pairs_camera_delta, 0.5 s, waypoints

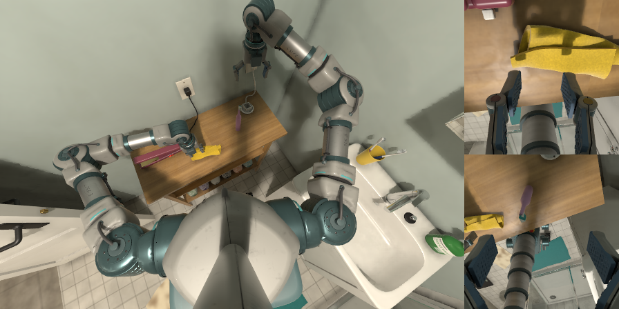R 71 -293 660, 0 36 93, 99 -13 5, 96. L -173 -11 830, 8 33 94, 92 -38 5, 46. Base. Head -8 69. Camera 1666, 0 -36 -93

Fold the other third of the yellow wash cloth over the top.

R: position x=+1 y=+0 z=+0 | L: position x=+31 y=+6 z=-24 rotation rx=-1.7 ry=-4.2 rz=+1.6 grip=+34 | base forward=+0 left=+0 turn_left=+0.0
